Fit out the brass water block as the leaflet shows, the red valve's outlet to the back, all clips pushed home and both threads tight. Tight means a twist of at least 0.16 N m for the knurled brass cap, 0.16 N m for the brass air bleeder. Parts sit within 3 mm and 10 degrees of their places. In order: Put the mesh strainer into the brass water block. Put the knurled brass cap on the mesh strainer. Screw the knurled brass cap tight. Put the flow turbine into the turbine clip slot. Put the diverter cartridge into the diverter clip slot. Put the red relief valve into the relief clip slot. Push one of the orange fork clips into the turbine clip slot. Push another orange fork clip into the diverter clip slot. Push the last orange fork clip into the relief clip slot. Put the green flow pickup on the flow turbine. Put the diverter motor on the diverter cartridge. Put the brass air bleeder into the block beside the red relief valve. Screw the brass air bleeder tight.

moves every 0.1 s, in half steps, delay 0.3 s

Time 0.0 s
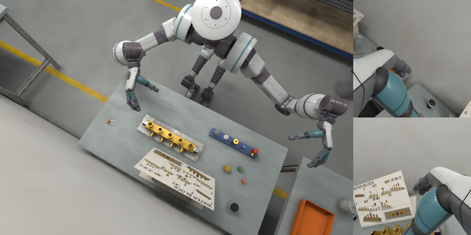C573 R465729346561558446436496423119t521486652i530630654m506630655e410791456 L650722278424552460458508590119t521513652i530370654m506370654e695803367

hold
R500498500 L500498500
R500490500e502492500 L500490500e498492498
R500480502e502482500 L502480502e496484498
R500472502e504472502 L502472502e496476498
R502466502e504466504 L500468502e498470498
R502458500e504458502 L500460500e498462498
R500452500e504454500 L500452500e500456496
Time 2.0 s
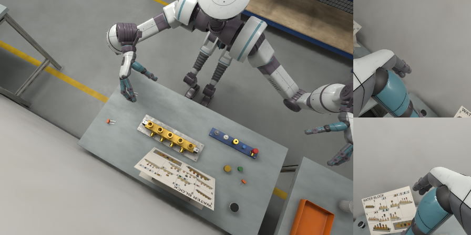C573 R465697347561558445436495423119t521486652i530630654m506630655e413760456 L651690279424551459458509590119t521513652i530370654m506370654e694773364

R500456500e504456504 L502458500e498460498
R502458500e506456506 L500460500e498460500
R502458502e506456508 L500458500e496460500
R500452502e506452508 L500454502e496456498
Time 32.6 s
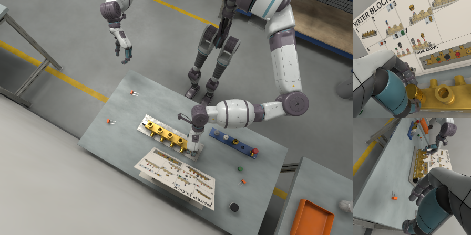C573 R420750424465586464571500430048t522524653i530592655m506592654e442725566 L526777293502600500517500599029t523467653i534419654m508418654e642712333

L500498500502578504500e530448496
L500498500502568504500e511434487
L500498500502560502500e499434486
L500498498504556502500e489452487
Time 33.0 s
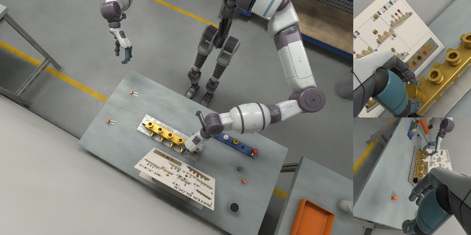C573 R420750424465586464571500430048t522524653i530592655m506592654e442725566 L526777294502600500575499566028t522467653i534419654m509418654e656704335

L500498498504556502500
L500498498502556502500e482498493
L500498498502554500500
L498498498502556500500
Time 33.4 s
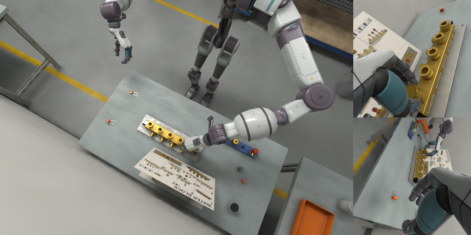C573 R420750424465586464571500430048t522524653i530592655m506592654e442725566 L527777294501600500596499527029t523467653i534419654m509418654e656692332

L498498500502564500500t500474492
L498498500502572500500
L498498500502580500500e427520488
L498498500500592500500
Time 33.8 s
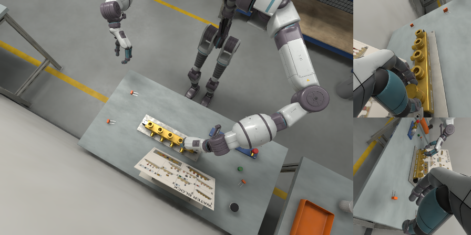C573 R420750424465586464571500430048t522524653i530592655m506592654e442725566 L527777293500600500599500485029t523467653i534418654m509418654e651694331

L498498500500602500500
L498498500502606498500e372502489
L496498500500606496500
L496498500500606496500e374488499
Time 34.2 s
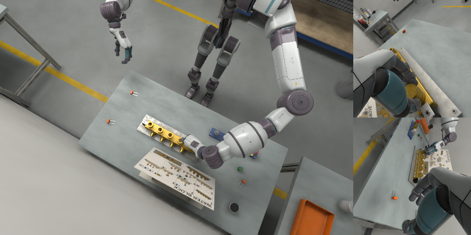C573 R420750424465586464571500430048t522524653i530592655m506592654e442725565 L527777293499600499571500429028t522467653i534418654m509418654e637699329

L496498502500606496500
L496498502498606496500e402480507
L498498502498592496500
L498498502500554496500
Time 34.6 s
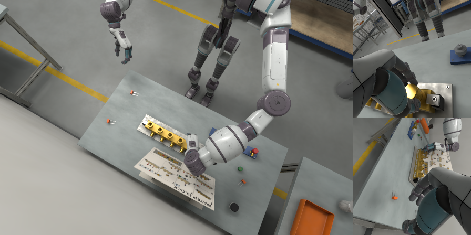C573 R420750424465586464571500430048t522524653i530592655m506592654e442725565 L527777293498600500500500400028t522467653i534419654m509418654e613699327

hold
hold
L498498502498498500500t500477493i499511497m500512496
L498498502500494500500t500489498i499505499m500505499
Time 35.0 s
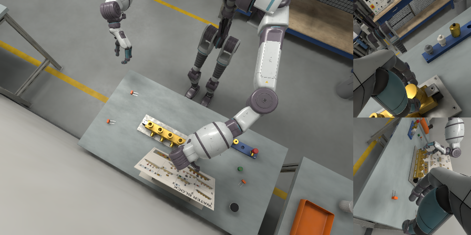C573 R420751424465586464571500430048t522524653i530592655m506592654e442725565 L527777293500600501450501414028t522467653i534419654m509418654e598696328

L500498502500492500500t500501500i499500500m499500500
L500498502500486500500i499499500m500499500
L498500502500454500500i500499500e526504497
L500500500500416500500t500500499i500499500m500499500
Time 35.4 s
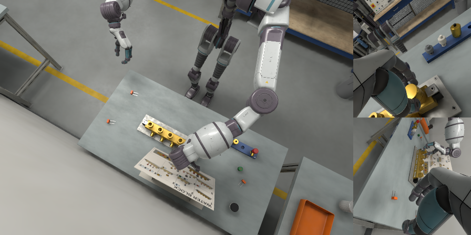C573 R420750424465586464571500430048t522524653i530592655m506592654e442725566 L527777293500600501452501412030t522468653i534418654m509417655e598696328

L502500498500398500500t500501500i500499500m500498500
L504500498502394500500t501505500i500495500m500494500e604512495
L504500498502394502500t501505501i500493500
L502496498500394504500i500495500m500496500e628502505
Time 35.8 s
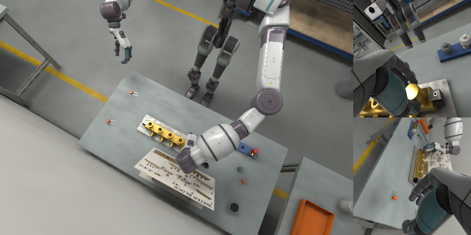C573 R419751424465586464571500430048t522524653i530592655m506592654e442725566 L526777293501600500493500400034t521471653i534416655m509416655e604698328

L502498500500394504500t500501500
L502496500500396504500m500499500e621488514
L502498502500406504500e602472511
L502498502500416504500e582462510
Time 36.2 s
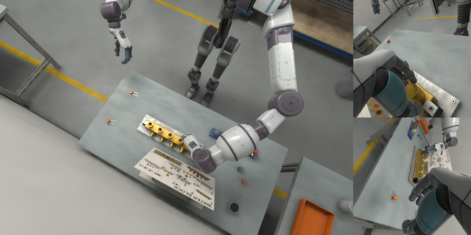C573 R420750424465586464571500430048t522524653i530592655m506592654e442725566 L526777293502600500565498424045t522475653i534410655m509410655e627699327

L500500502500426504500t499500500e558448505
L500498500498438504500e536436500
L500498500498448504500
L502500502498452502500e514458501
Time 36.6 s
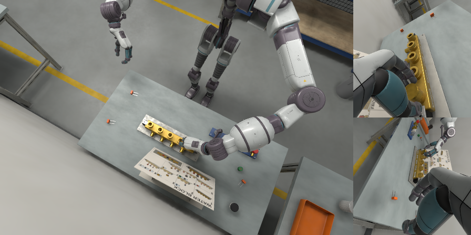C573 R420750424465586464571500430048t522524653i530592655m506592654e442725566 L527777293502600501598498482045t522475653i534410655m509410655e647694330

L502502502500454500500
L500498500500454502500
L500502502498454500500
L500500502498454500500
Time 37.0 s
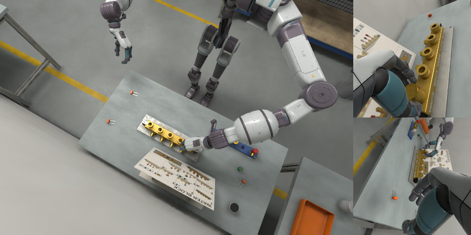C573 R420750424465586464571500430048t522524653i530592655m506592654e442725566 L527777293501600501598499521045t521475653i534410655m509410655e652683330

L498498500498452500500
L500500500498446500500e494516498
L500500500498434500500
L500500498498424500500
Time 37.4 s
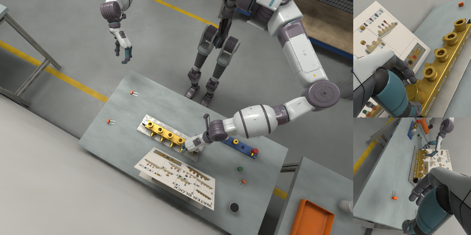C573 R420750424465586464571500430048t522524653i530592655m506592654e442725566 L527777293500600501585499553045t521475653i534410655m509410655e653681330

L498498498498412498500e448522489
L498500502500402498500
L498500502498398496500e409524485
L500504502500396494500
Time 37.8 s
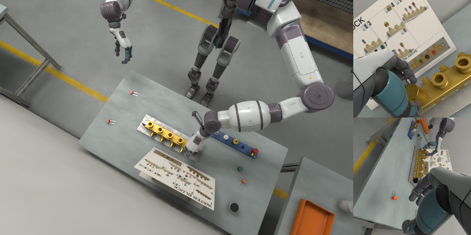C573 R420750424465586464571500430048t522524653i530592655m506592654e442725566 L527777293499600501548499588045t521475653i534410655m509410655e651686329

L498500500500394496500e390526492
L498502502500396494500
L498500502500430494500
L500504504500472494500
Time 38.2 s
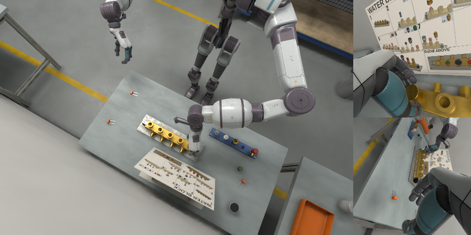C573 R420750424465586464571500430048t522524653i530592655m506592654e442725565 L527777293498600501474498596045t521475653i534410655m509410655e634691327

hold
hold
hold
hold
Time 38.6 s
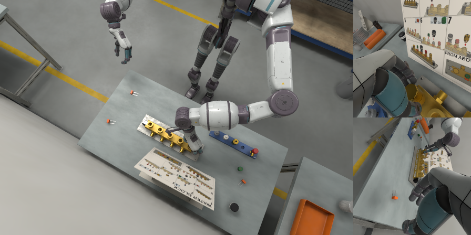C573 R420751424465586464571500430048t522524653i530592655m506592654e442725566 L526777293499600500437499577045t521475653i534410655m509410655e620696327

hold
hold
L500500500
hold
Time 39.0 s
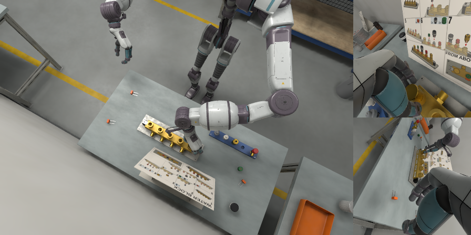C573 R420750424465586464571500430048t522524653i530592655m506592654e442725566 L527777293500600500437500578045t521475653i534410655m509410655e620696327

hold
L500502500500502500500t500497500i500503500m500503500
L500502500500506500500t500494500i500507500m500507500
L500500500500508500500t500491500i500510500m500510500
L500498500500514500500t500495500i500506500m500505500
L500500500500546500500t500501500i500501500m500501500e542478496
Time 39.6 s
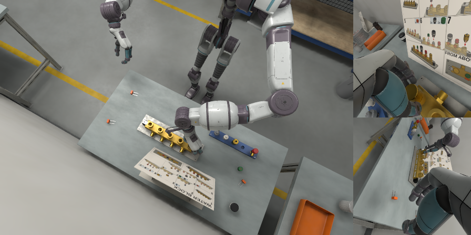C573 R420750424465586464571500430048t522524653i530592655m506592654e442725566 L526777293500600500438500578042t521473653i534411655m509411655e620696327

L502500500500584502500t501491498i499504499m500504498
L502500500500602502500t502480495i499509497m500509496e598468505
L502498500500606502500t502472492i498513496m499513495
L502498500500606502500e597472513
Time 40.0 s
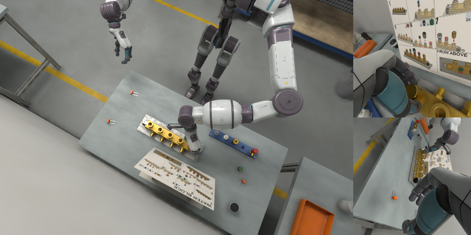C573 R420751424465586464571500430048t522524653i530592655m506592654e442725566 L526777293501600500460500591033t521470653i534417655m509416655e624694326

L502498500502604504500t501472492i498513496m499514495
L502498498502592504500t501473492e567474514
L502498498502580504500m500514495
L502498498502572504500e526470505
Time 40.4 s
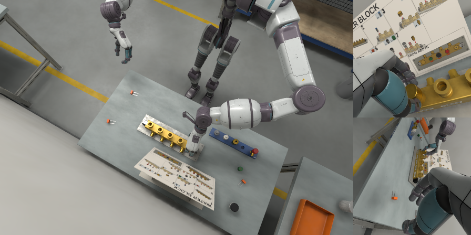C573 R420750424465586464571500430048t522524653i530592655m506592654e442725566 L526777293502600500536499593029t522468653i533419654m508418654e643688328

L502498498502560502500e508462498
L502498498502550502500
L500498498502546502500
L500498498502544502500
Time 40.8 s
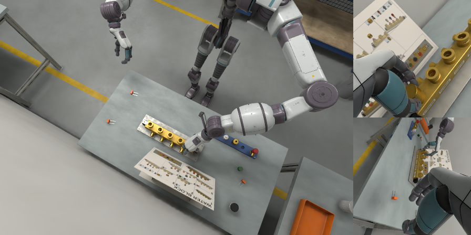C573 R420750424465586464571500430048t522524653i530592655m506592654e442725566 L526778294501600500581499558028t522467653i534419654m508418654e652682330

L502498498500546502500e492498498
L500498498500546500500e488504497
L500498498502546500500
L500498496502546500500
